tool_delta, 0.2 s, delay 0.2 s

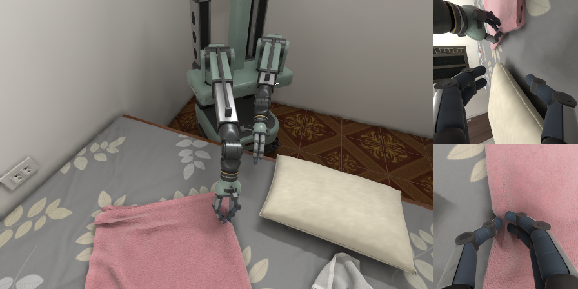R 38 729 337, -7 84 -53, -96 -20 -19, 4, tips 0 -14 146, 12 7 147, -12 8 148. L 167 663 553, -16 41 -90, 8 91 40, 65, tips 0 42 145, 12 -41 147, -12 -40 147. Camera 775, 1 73 69, 100 -1 0

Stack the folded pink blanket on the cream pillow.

R517516469516505502496t500509496i500493497m500492497 L509501506501499500504t500502500i500498500m500498500
